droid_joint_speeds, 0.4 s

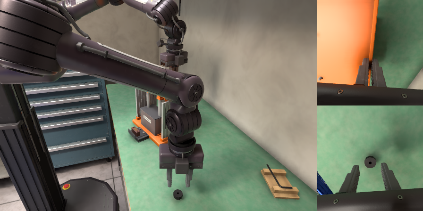R joints 100 59 -126 83 -63 8 -146, 495 -414 881, 0 0 -100, 99 -17 0, 40. L joints 114 -5 -125 63 -67 38 94, 568 -19 1039, 0 0 -100, 90 43 0, 5. Torso joints 772. Base. Camera 373 -787 1329, 15 87 -46, 99 -17 0

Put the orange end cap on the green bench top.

[0.00, 0.00, 0.00, 0.00, 0.00, 0.00, 0.00, 0.63, 0.11, -0.02, 0.02, -0.04, -0.10, 0.11, -0.07, 1.00, 0.000, 0.000, 0.000, 0.000]
